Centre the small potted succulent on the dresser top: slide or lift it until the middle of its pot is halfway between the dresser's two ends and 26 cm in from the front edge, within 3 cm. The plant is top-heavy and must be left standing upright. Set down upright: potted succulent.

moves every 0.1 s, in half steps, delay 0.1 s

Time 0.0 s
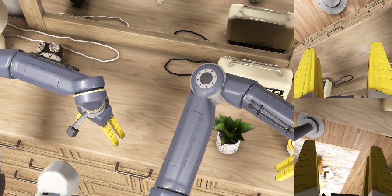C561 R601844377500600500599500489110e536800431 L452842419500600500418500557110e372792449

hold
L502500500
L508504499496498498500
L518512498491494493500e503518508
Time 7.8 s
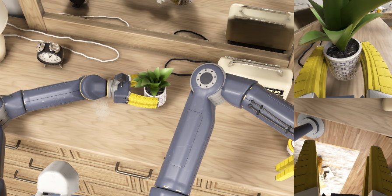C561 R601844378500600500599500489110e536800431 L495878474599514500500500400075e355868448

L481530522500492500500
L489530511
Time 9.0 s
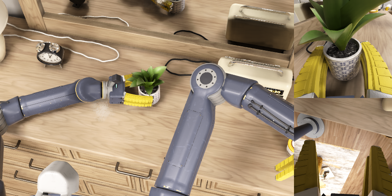C561 R601844377500600500599500489110e536800431 L491886479599514506506500400075e352874445

hold
hold
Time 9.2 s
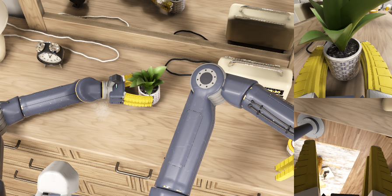C561 R601844377500600500599500489110e536800431 L491886479599514506506500400075e352874445

hold
L500500500500500500528
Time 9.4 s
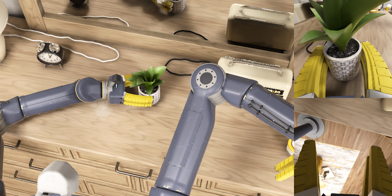C561 R601844378500600500599500489110e536800431 L491886479599514506506500400075e352874445

hold
hold
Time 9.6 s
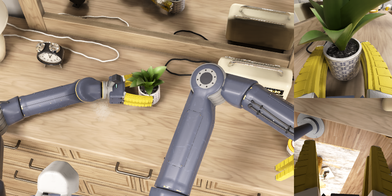C561 R601844377500600500599500489110e536800431 L491886479599514506506500400075e352873445

hold
hold
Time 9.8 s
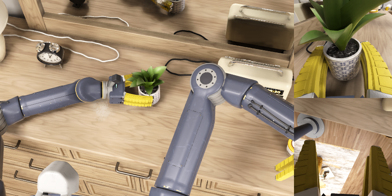C561 R601844378500600500599500489110e536800431 L491886479599514506506500400075e352873445

hold
hold
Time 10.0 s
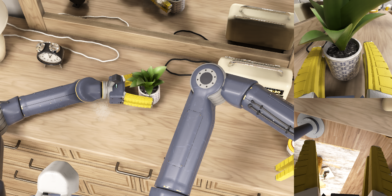C561 R601844377500600500599500489110e536800431 L491886479599514506506500400095e352874445

hold
hold
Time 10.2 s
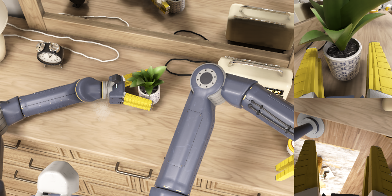C561 R601844377500600500599500489110e536800431 L491886479599514506506500400105e352874445

L488500499
L469498496
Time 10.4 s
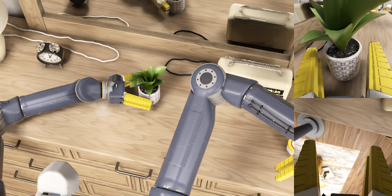C561 R601844377500600500599500489110e536800431 L491886479599514506506500400105e352874445

L441492495
L419486494
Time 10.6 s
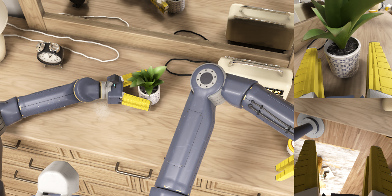C561 R601844377500600500599500489110e536800431 L488886479599514506506500400105e349874444

L405480493
L398476492
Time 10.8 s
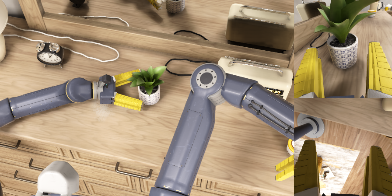C561 R601844378500600500599500489110e536800431 L480885479599514507507500400105e342873442

L396472492
L396468492
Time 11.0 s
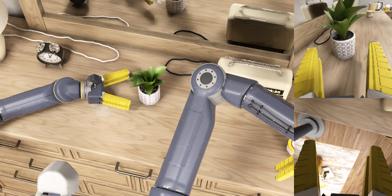C561 R601844377500600500599500489110e536800431 L469882478599514507507500400105e333872438

L410466493
L433470494
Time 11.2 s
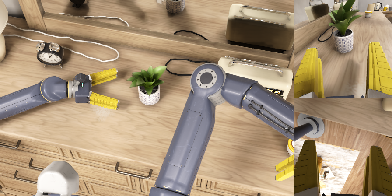C561 R601844377500600500599500489110e536800431 L458879477599514507507500400105e324870434

L461480497
L484490498
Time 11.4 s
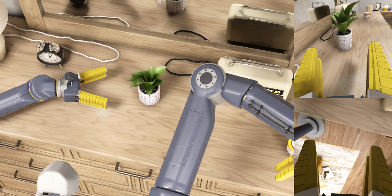C561 R601844377500600500599500489110e536800431 L451876477599514507507500400105e317869430

hold
hold
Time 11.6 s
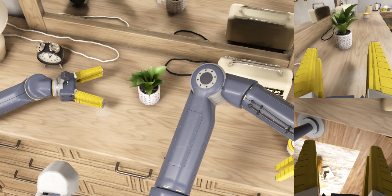C561 R601844377500600500599500489110e536800431 L449875477599514506506500400105e316868429

hold
hold
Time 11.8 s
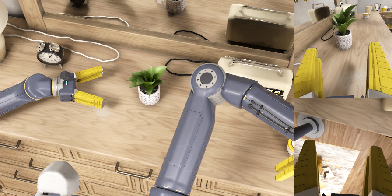C561 R601844377500600500599500489110e536800431 L449875477599514506506500400105e316868429

hold
hold
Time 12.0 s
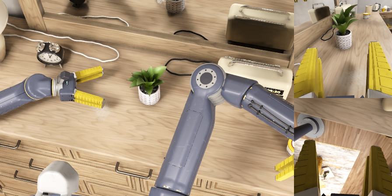C561 R601844377500600500599500489110e536800431 L449875477599514506506500400105e316868429

hold
hold
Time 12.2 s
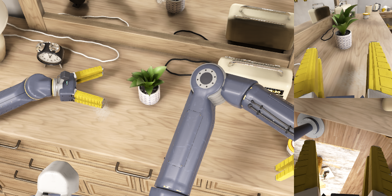C561 R601844377500600500599500489110e536800431 L449875477599514506506500400105e316868429

hold
hold
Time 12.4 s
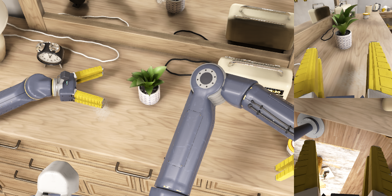C561 R601844377500600500599500489110e536800431 L449875477599514506506500400105e316868429

hold
hold
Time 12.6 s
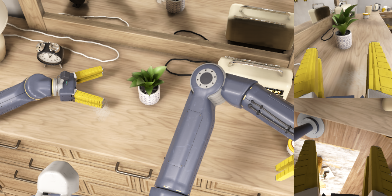C561 R601844377500600500599500489110e536800431 L449875477599514506506500400105e316868429

hold
hold
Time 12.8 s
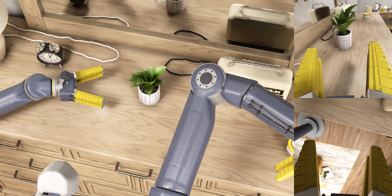C561 R601844377500600500599500489110e536800431 L449875477599514506506500400105e316868429

hold
hold
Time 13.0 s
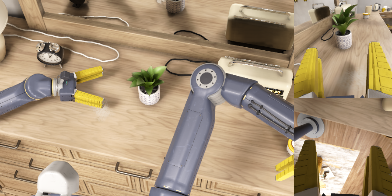C561 R601844377500600500599500489110e536800431 L449875477599514506506500400105e316868429

done
